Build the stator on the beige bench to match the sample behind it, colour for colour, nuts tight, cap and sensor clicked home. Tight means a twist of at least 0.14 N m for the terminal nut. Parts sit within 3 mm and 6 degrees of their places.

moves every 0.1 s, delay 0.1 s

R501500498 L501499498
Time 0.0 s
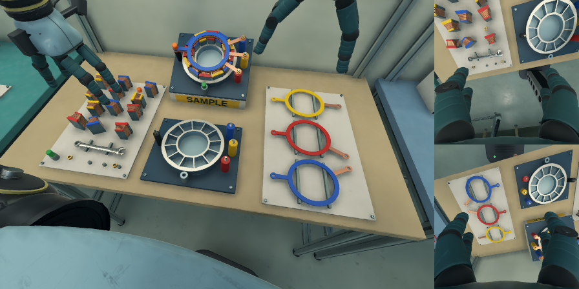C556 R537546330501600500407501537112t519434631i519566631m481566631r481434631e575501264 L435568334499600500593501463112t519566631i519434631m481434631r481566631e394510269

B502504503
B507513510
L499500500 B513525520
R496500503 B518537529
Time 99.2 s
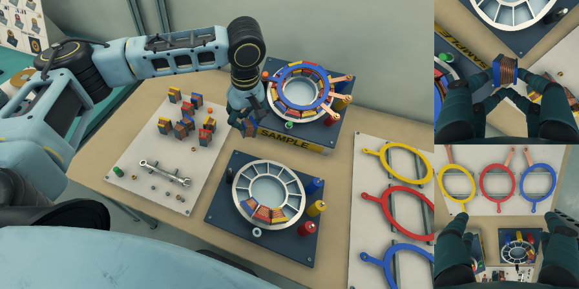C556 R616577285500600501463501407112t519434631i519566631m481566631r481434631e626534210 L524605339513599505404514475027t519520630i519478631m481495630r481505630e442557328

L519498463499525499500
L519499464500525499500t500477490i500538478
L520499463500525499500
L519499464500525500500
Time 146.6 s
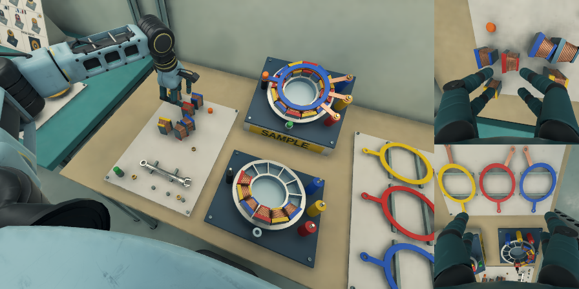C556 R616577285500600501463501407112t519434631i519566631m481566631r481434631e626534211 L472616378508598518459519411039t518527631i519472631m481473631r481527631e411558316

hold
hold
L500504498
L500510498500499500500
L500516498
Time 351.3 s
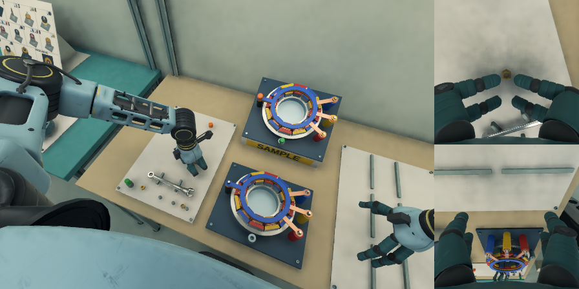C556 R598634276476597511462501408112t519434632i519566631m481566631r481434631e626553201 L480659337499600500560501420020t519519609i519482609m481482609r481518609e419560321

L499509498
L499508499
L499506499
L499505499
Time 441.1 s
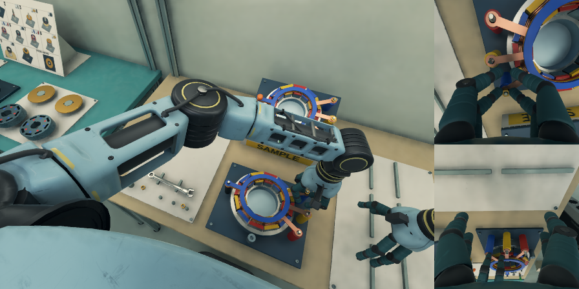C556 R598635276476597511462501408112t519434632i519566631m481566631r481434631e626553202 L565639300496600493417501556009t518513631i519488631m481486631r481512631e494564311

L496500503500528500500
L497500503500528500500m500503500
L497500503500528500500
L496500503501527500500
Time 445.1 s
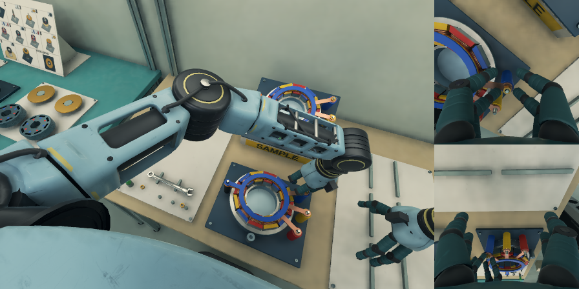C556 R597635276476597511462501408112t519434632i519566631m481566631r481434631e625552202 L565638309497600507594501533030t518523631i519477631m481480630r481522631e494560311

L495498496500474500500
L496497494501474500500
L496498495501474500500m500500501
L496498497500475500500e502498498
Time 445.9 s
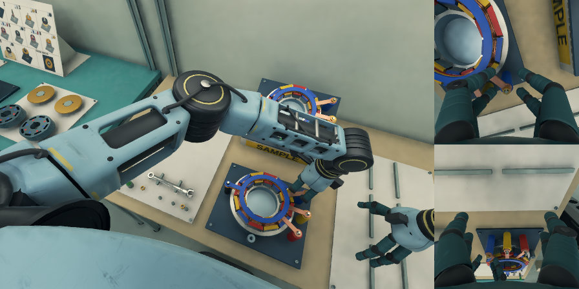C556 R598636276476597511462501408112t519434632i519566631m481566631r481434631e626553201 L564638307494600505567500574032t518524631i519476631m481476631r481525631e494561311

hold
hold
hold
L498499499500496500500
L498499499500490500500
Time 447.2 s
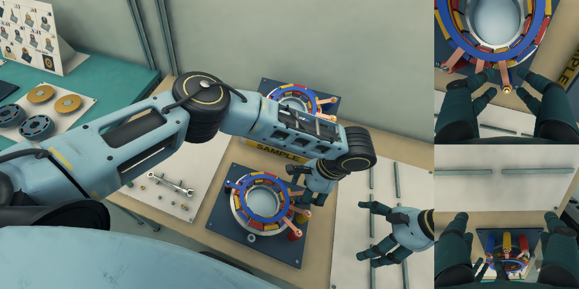C556 R598635276476597511462501408112t519434632i519566631m481566631r481434631e626552201 L563637304492600499499500600032t518524631i519476631m481476631r481525631e494561311

L503500490500427500500e499505499
L505500491500427500500e499505499
L507500493500427500500e499505499
L508500495500427499500e499504499
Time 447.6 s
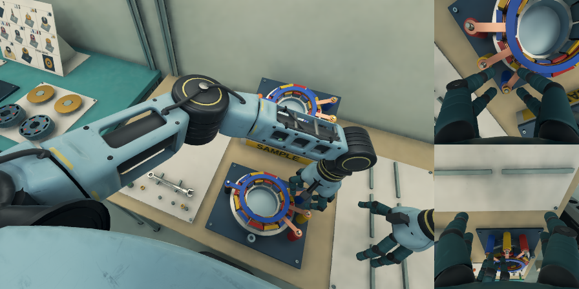C556 R598635276476597511462501408112t519434632i519566631m481566631r481434631e626552201 L565638300495600494422500563032t518524631i519476631m481476631r481525631e494563311

L509500497500427499500e499503499
L509500499500427499500e499503499
L509500501500427499500e500503500
L509499502500427499500e500502500
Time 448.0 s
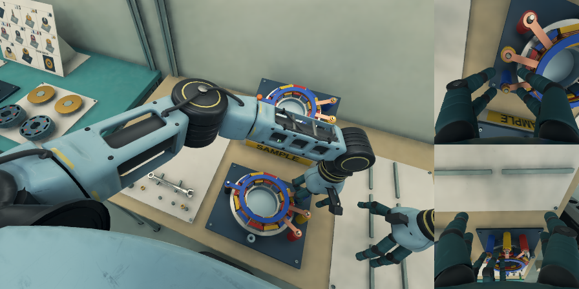C556 R598636276476597511462501408112t519434632i519566631m481566631r481434631e626553202 L568639300501600493401500490032t518524631i519476631m481476631r481525631e493565311

L508499504500427499500e500501500
L506499506500427499500e500501500
L505500508500427499500e500501500
L503500508500428499500e501501499
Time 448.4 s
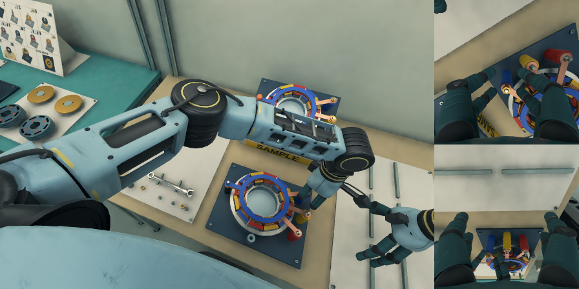C556 R598635276476597511462501408112t519434632i519566631m481566631r481434631e626553201 L571638301506600496437501422032t518524631i519476631m481476631r481525631e493565311

L502501509500432500500e502501498
L501501508500437500500e502501498
L499501507500446500500e502501499
L498500506500455499500e501501499
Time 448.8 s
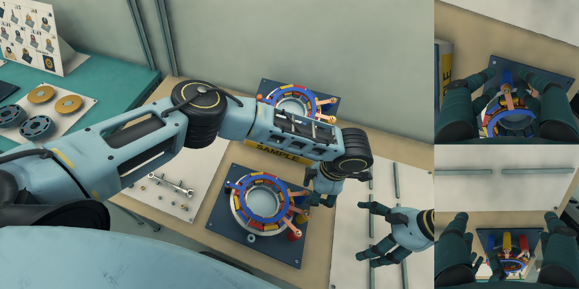C556 R598635276476597511462501408112t519434632i519566631m481566631r481434631e626553201 L572638305507600501504501400032t518524631i519476631m481476631r481525631e493564311

L497500505500466499500
L497500503500475500500
L497501502500485500500
L498500500
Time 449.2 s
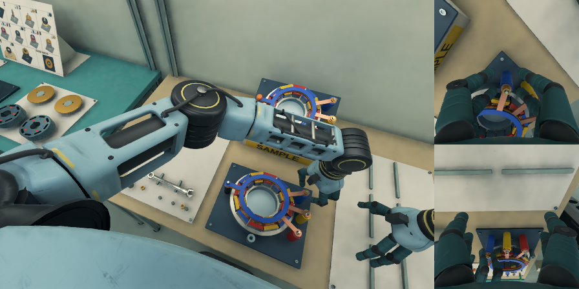C556 R598635276476597511462501408112t519434632i519566631m481566631r481434631e626552201 L572639306507600503541500409032t518524631i519476631m481476631r481525631e493565311

hold
hold
hold
hold
Lt500488500i500512500m500512500r500487500
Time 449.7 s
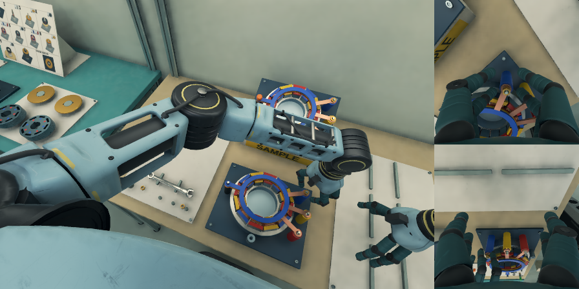C556 R598636276476597511462501408112t519434632i519566631m481566631r481434631e626553201 L572639306507600504544500410032t518524631i519476631m481476631r481525631e493565311

Lt500496499i500505499m500505499r500494499
Lt500496500i500504500m500504500
Lt500495500i500505500m500506500r500494500
Lt500495500m500505500r500495500
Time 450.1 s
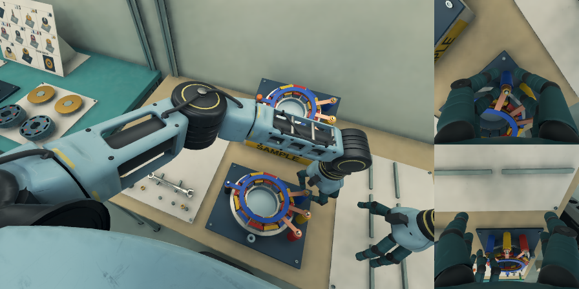C556 R598636276476597511462501408112t519434632i519566631m481566631r481434631e626553201 L572639306507600504544500410019t518517631i519482631m481483631r481517631e493565311

Lt500495500i500505500m500505500
Lt500497499i500503499m500503499r500497499
Lt500495498i500507497m500508497r500493497
Lt500499500i500501500m500502500r500498500
Lt500501501
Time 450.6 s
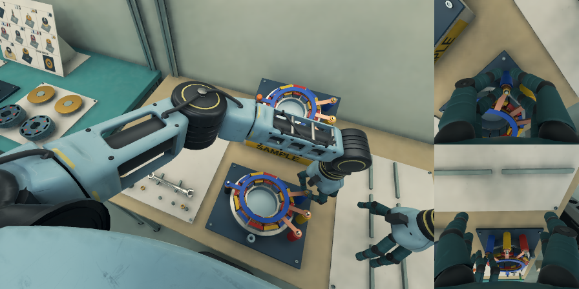C556 R598636276476597511462501408112t519434632i519566631m481566631r481434631e626553201 L572639306507600504544500410005t518510630i519489630m481487631r481513631e493565310

hold
Lm500502500r500498500
Lr500497500
Lm500503499r500497499
hold
L499500499501503500500r500497499
L499499499501507500500m500503499
L500499498500513500500
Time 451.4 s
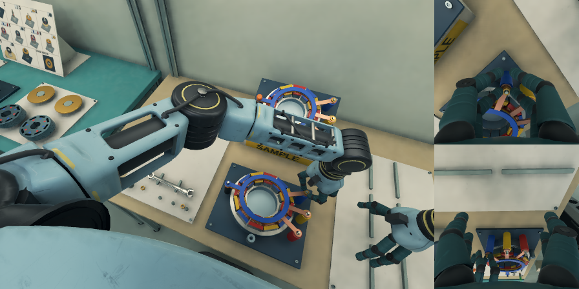C556 R598636276476597511462501408112t519434632i519566631m481566631r481434631e626553201 L572639306507600504542501409008t518512631i519488631m481487632r481513632e493565310

L500499497500519500500m500504499r500496499
L500500496500523500500
L499500495500525499500r500496498
L499500495500526499500m500504498
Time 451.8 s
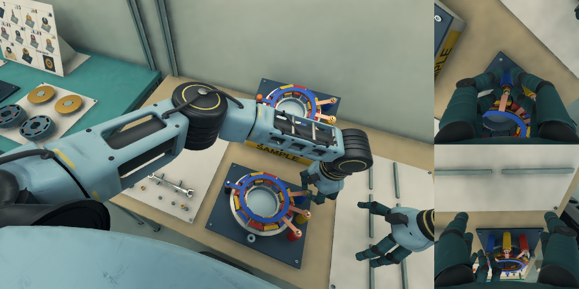C556 R598635276476597511462501408112t519434632i519566631m481566631r481434631e626553201 L572639305507600503521501402008t518512631i519488631m481487632r481513632e493566310

L498499495500527500500r500495498
L498499495500527500500
L498499495500526500500m500505498e502498499
L498499495500526500500e502497500
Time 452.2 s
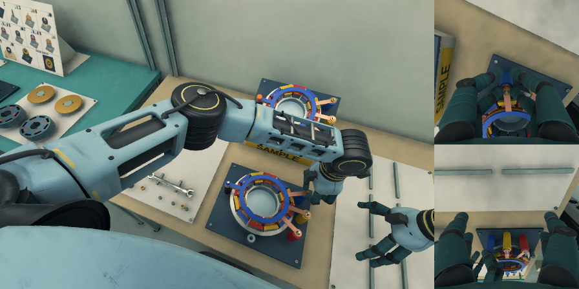C556 R598636276476597511462501408112t519434632i519566631m481566631r481434631e626553201 L572639304508600500492501400008t518512631i519488631m481487631r481513631e493566311

L498499495500526500500
L498499495500527500500
L497498496500527500500r500495498
L497498496500526500500m500506498
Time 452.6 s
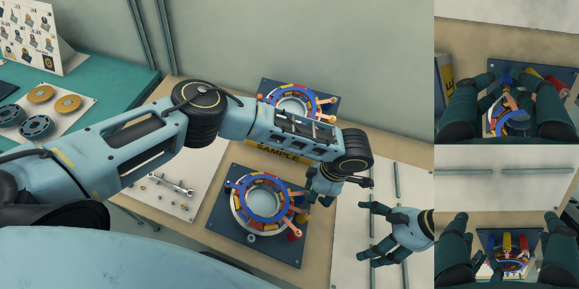C556 R598635276476597511462501408112t519434632i519566631m481566631r481434631e626552201 L572639303508600498468501405008t518512631i519488631m481487631r481513631e493564311

L497498496500526500500
L497498496500526500500
L497498496499526500500m500506498
L496498496499526500500m500506498r500494498
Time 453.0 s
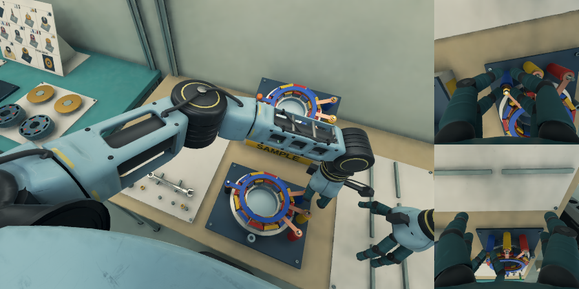C556 R598635276476597511462501408112t519434632i519566631m481566631r481434631e626552201 L572638301507600496440501420008t518512631i519488631m481487631r481513631e493565311

L496498496500526500500e502498499
L495499496500527500500m500507498e502497499
L495499496500527500500
L495499497500527500500
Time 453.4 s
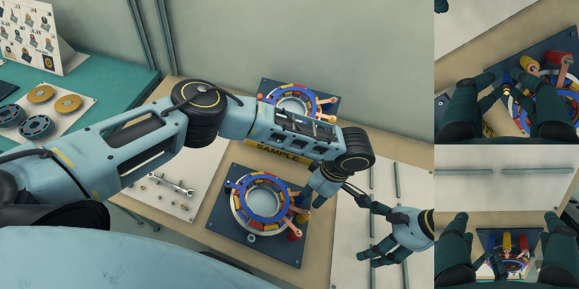C556 R598635276476597511462501408112t519434632i519566631m481566631r481434631e626552201 L571638300505600494420501441008t518512631i519488631m481487631r481512631e493564311

L495499498500526500500
L495499498500526500500
L494499499500526500500r500494498
L494499499500526500500
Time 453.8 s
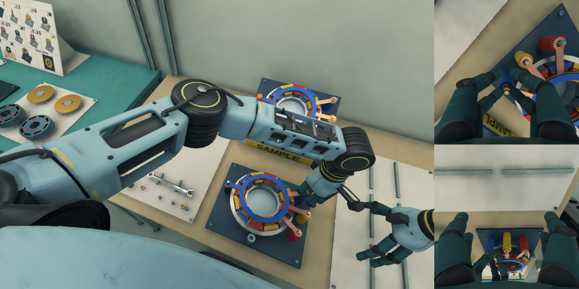C556 R598635276476597511462501408112t519434632i519566631m481566631r481434631e626552201 L570638300504600493407501462008t518512631i519488631m481488631r481512631e493564311

L494500499500526500500
L494500499500526500500
L494500499500527500500
L494500499500527500500e503497498
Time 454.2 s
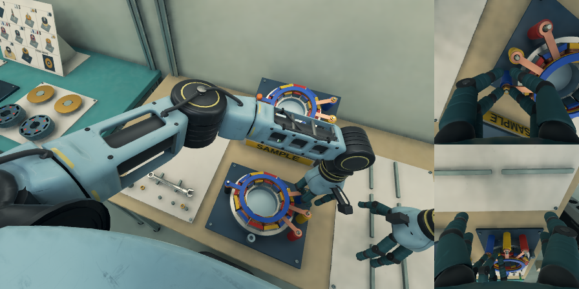C556 R598635276476597511462501408112t519434632i519566631m481566631r481434631e626552201 L568638300501600492400501494008t518512631i519488631m481488631r481512631e493565311

L495500499500526500500m500506497
L495500500500526500500
L495500500500526500500
L495500500500526500500
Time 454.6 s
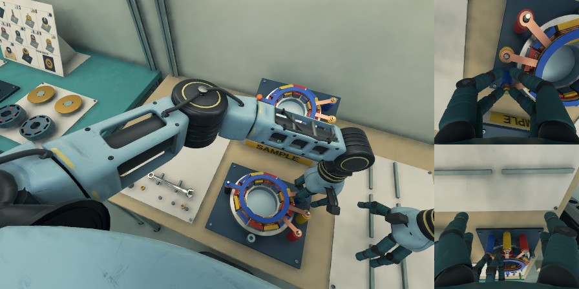C556 R598635276476597511462501408112t519434632i519566631m481566631r481434631e626553202 L567639299499600492402501522008t518512631i519488631m481488631r481512631e493564311

L495500501500526500500r500495498
L495500501500527500500m500505498
L495500502500527500500
L495500502500527500500m500505499
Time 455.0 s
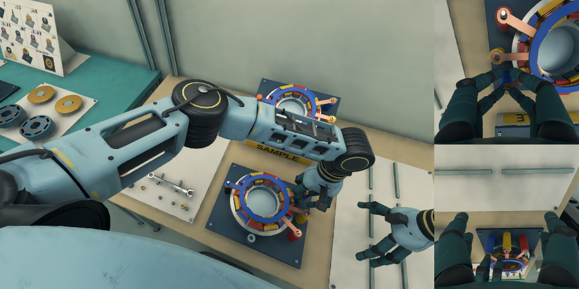C556 R598635276476597511462501408112t519434632i519566631m481566631r481434631e626553202 L566639300497600493413501549008t518512631i519488631m481489630r481512631e493564311

L495500502500526500500
L495500502500526500500
L496501502500526500500m500505499e503497499
L496502502500526500500
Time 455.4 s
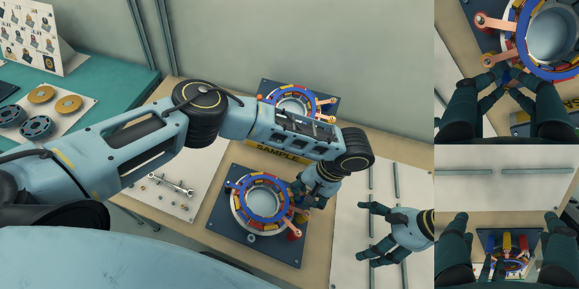C556 R598635276476597511462501408112t519434632i519566631m481566631r481434631e626553202 L565639301495600494430501571008t518512631i519488631m481488631r481512631e493564311

L496502502500526500500
L496502503500526500500m500504498
L496502503500527500500
L496501503500527500500
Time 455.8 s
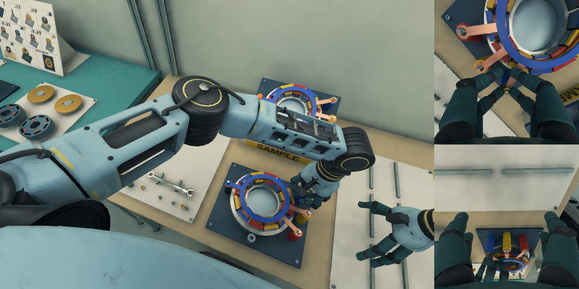C556 R598635276476597511462501408112t519434632i519566631m481566631r481434631e626552201 L564638302494600495450501586008t518512631i519488631m481488631r481512631e494563311

L496501503500527500500
L497501503500526500500m500504499
L497501503500526501500
L497501503500526501500
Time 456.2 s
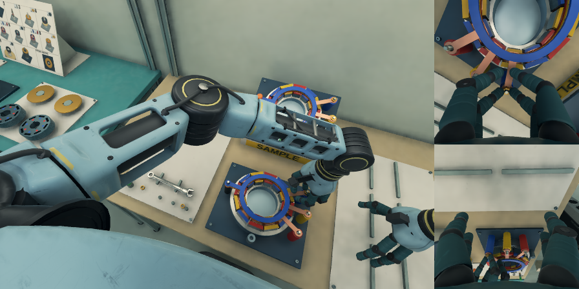C556 R598635276476597511462501408112t519434632i519566631m481566631r481434631e626552201 L563638303493600498480501598008t518512631i519488631m481488631r481512631e494563311

L498501503500526500500r500495499e503497498
L498501504500526500500
L498501504500526500500
L498501503500524500500
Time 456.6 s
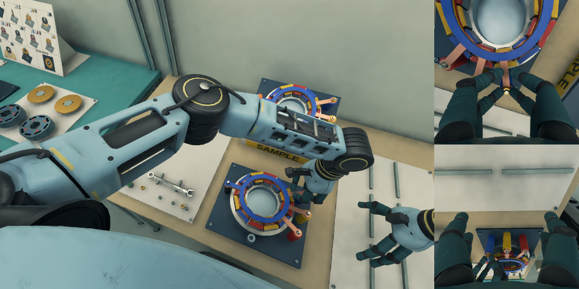C556 R598635276476597511462501408112t519434632i519566631m481566631r481434631e626552202 L563639304492600500508501600008t518512631i519488631m481488631r481512631e494562311

L498501502500520500500m500504499
L498501501500513500500
hold
L498501499501503500500
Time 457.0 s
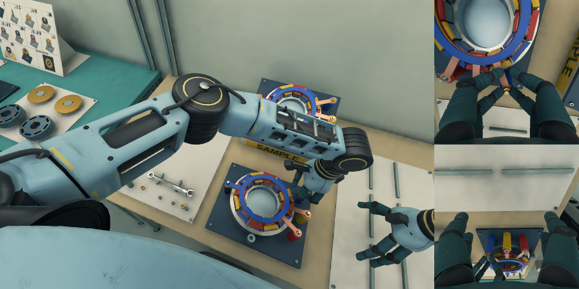C556 R598635276476597511462501408112t519434632i519566631m481566631r481434631e626552201 L563639305492600501525501597008t518512631i519488631m481488631r481512631e494562311

hold
Lm500504500r500495498
hold
hold
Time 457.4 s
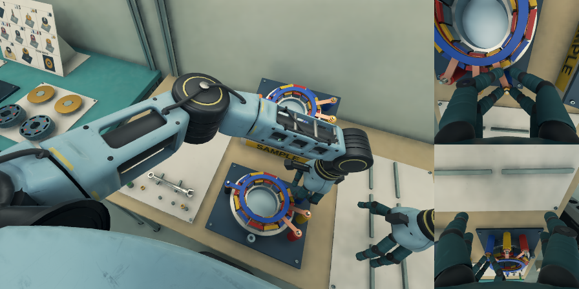C556 R598635276476597511462501408112t519434632i519566631m481566631r481434631e626552201 L563639305493600502527500596008t518512631i519488631m481488631r481512631e494562311

Lt500509499i500491500m500494499r500504498
Lm500492499r500506498
Lt500508500m500490499r500507499
L499500500r500506500
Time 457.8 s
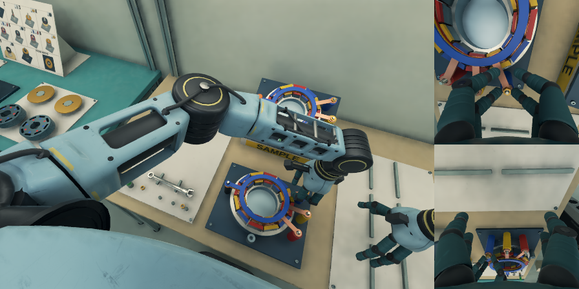C556 R598635276476597511462501408112t519434632i519566631m481566631r481434631e626552201 L563639305492600502527500596024t518520631i519480631m481482631r481517630e494562311

Lm500497500r500504501
hold
Lr500501501
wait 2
L498500499500496500500
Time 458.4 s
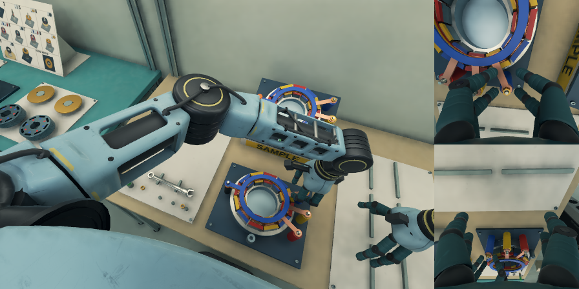C556 R598635276476597511462501408112t519434632i519566631m481566631r481434631e626552201 L563639305492600502526500596026t518521631i519479631m481479631r481521631e494562311

L498499498500492500500
L498499497500487500500
L498499497500484500500
L498500496500481500500
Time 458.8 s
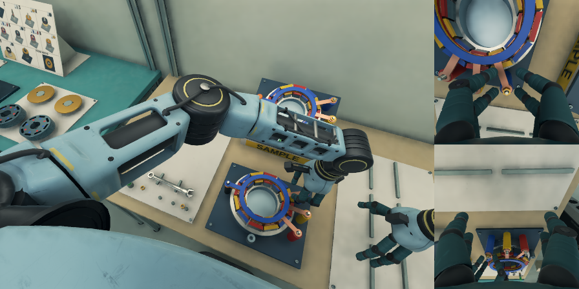C556 R598635276476597511462501408112t519434632i519566631m481566631r481434631e626552201 L563639304492600501516500599026t518521631i519479631m481479631r481521631e494562311

L498500496500480500500
L499499496500478500500e502500499
L499499496500477500500e502499499
L500499496500475500500e502499498
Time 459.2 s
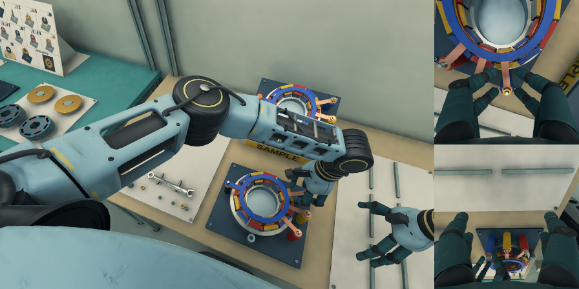C556 R598635276476597511462501408112t519434632i519566631m481566631r481434631e626552201 L563639303492600499493500600026t518521631i519479631m481479631r481521631e494562311

L499500495500475500500
L499500495500474500500
L499500495500474500500
L500499496500475500500
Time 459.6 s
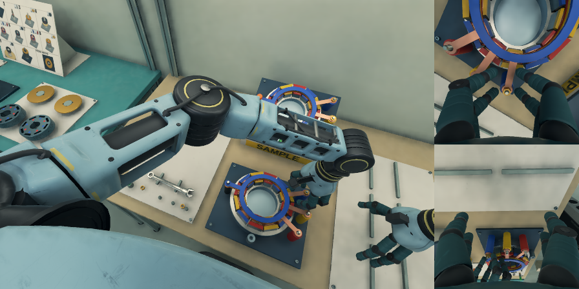C556 R598635276476597511462501408112t519434632i519566631m481566631r481434631e626552201 L563639302492600497466500594026t518521631i519479631m481479631r481521631e494563310

L500499497500475499500
L501499497500476499500
L500499496500477499500
L500500496500479500500
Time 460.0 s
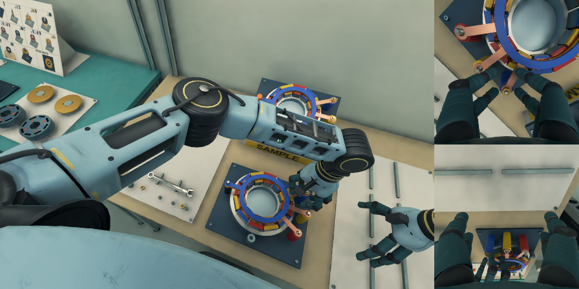C556 R598635276476597511462501408112t519434632i519566631m481566631r481434631e626552201 L564639301494600495442500582026t518521631i519479631m481479631r481521631e493564311

L500500497500480500500
L500500497500482500500
L500500498500485500500e502499499
L500499498500490500500
